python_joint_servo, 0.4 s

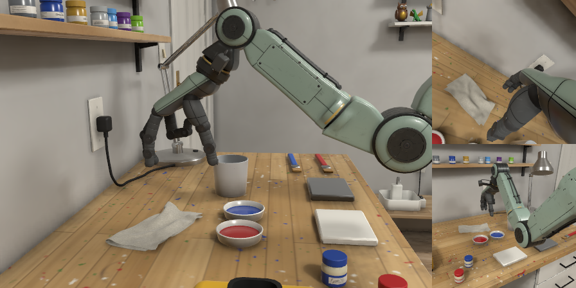R joints 8 34 96 0 -97 1, 731 -65 117, -6 2 -100, 99 -13 -6, 106, tips 20 -6 149, 30 118 150, 8 119 150, -13 48 80. Torso joints 602. Camera 553 705 313, 14 -97 -21, -99 -14 -2
arm.servo_j([0.132, 0.597, 1.676, 0.005, -1.690, 0.009])
arm.gripper.move(0.106)
arm.move_thumb(0.020, -0.006, 0.149)
arm.move_index(0.030, 0.118, 0.150)
arm.move_middle(0.008, 0.119, 0.150)
arm.move_ring(-0.013, 0.048, 0.080)
torso.move(0.602)

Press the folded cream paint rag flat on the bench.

arm.servo_j([0.090, 0.578, 1.570, -0.069, -1.743, 0.141])
arm.move_thumb(0.020, -0.007, 0.149)
arm.move_middle(0.008, 0.118, 0.150)
